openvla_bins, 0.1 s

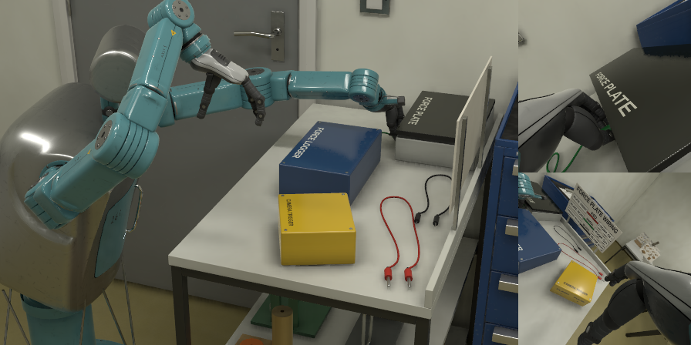R -56 -113 1692, 2 90 43, 98 8 -20, 96, tips 15 -12 123, 21 106 124, 4 106 125. L 362 -102 2255, 30 85 45, -36 53 -77, 9, tips 14 -35 124, 20 -58 124, 4 -59 125. Base. Camera 929, -2 -90 -43

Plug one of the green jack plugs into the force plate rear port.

128 128 128 128 128 128 255 128 128 128 128 128 128 128 128 128 127 128 129 128 128 128 0 128 128 128 128 128 128 128 128 128 128 128 128
